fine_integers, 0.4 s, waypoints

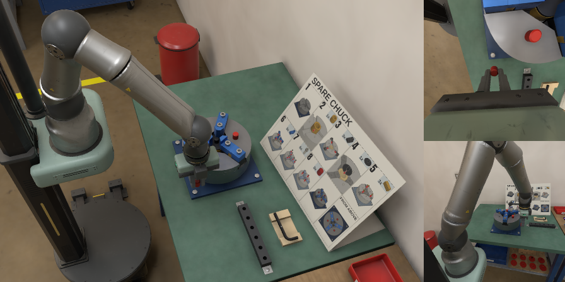R 346 -303 102, 0 0 -100, 100 -1 0, 17. Base. Camera 155 -968 1140, 21 59 -78, 95 -31 1
34613,-30256,10213,22286,22079,-5,1688,0,0,0

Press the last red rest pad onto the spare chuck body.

37856,-22006,16324,22312,22118,7,0,-1,-5,-1
